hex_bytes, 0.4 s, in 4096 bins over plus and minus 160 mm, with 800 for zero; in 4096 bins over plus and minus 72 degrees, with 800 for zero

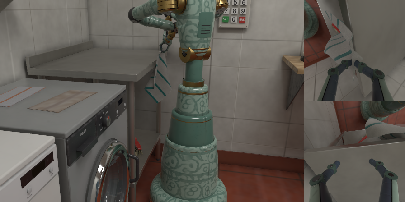R 87 219 2010, -15 99 4, -29 -1 -96, 50, tips 0 -31 96, 0 30 97. L 64 271 1836, -46 84 28, -73 -54 42, 0, tips 0 3 93, 0 -3 95. Camera 1226, 0 31 95, 100 -1 0

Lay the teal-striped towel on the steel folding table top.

74E8107F77F37EC7C06678008008008008008007C27A97BF7BD7F3818FFF800800800800800800
